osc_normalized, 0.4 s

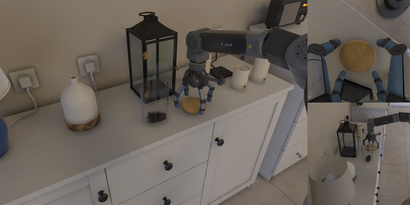R 609 -177 35, 0 0 -100, 22 97 0, 119, tips 0 -68 146, 67 0 146, 0 67 147, -67 0 147. Camera 19 329 563, 72 -40 -57, -49 -87 -1

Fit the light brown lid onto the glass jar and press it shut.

[0.001, 0.002, -0.044, 0.000, 0.000, 0.000, -0.42, 0.000, 0.045, 0.000, -0.056, 0.000, 0.000, 0.000, -0.043, 0.000, 0.047, 0.000, 0.000]
